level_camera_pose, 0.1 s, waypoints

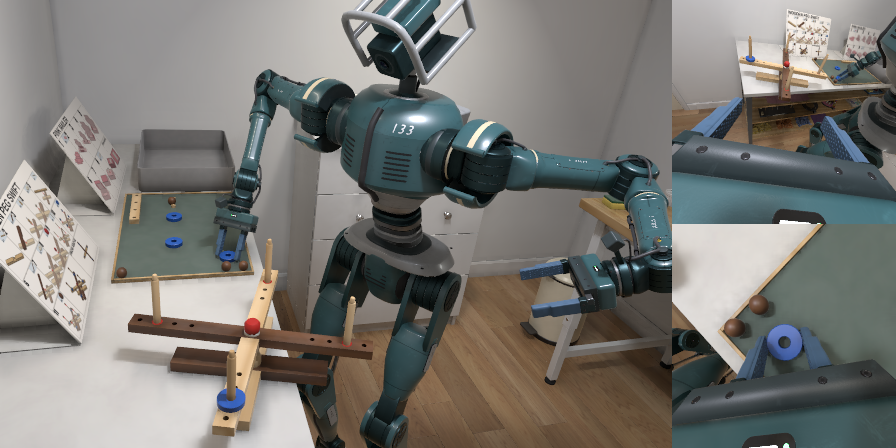R -227 772 1323, -15 87 -46, -95 0 30, 46. L 395 494 805, -92 37 13, 14 0 99, 110. Base. Camera 796, 4 44 90, 100 -10 0
R443693581485587454405500530046 L599623451408537513514500599110 B500500500

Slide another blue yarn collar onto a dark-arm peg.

R443688581485587454405500532037 L599623451408538513514500599110
